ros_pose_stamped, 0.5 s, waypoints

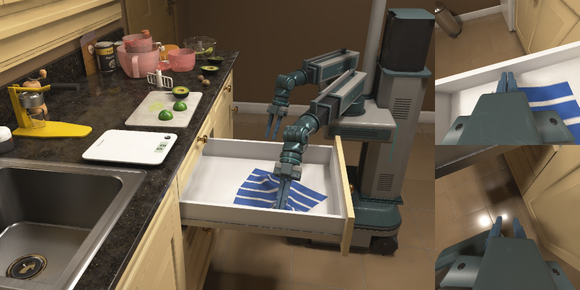R 370 262 647, 20 37 -91, 88 -47 0, 25. L 302 833 695, 14 70 -70, 98 -20 0, 2. Camera 289 1776 1420, 18 -86 -48, -98 -19 -3
right_pose: {position: {x: 0.3698, y: 0.2623, z: 0.6468}, orientation: {x: -0.838, y: -0.500, z: -0.187, w: 0.112}}
right_gripper: {position: 0.0245}
left_pose: {position: {x: 0.3022, y: 0.8329, z: 0.6950}, orientation: {x: -0.714, y: -0.582, z: -0.301, w: 0.247}}
left_gripper: {position: 0.0020}

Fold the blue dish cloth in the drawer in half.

right_pose: {position: {x: 0.3694, y: 0.2618, z: 0.6477}, orientation: {x: -0.838, y: -0.500, z: -0.187, w: 0.112}}
left_pose: {position: {x: 0.3000, y: 0.8202, z: 0.6732}, orientation: {x: -0.732, y: -0.600, z: -0.247, w: 0.207}}
left_gripper: {position: 0.0000}
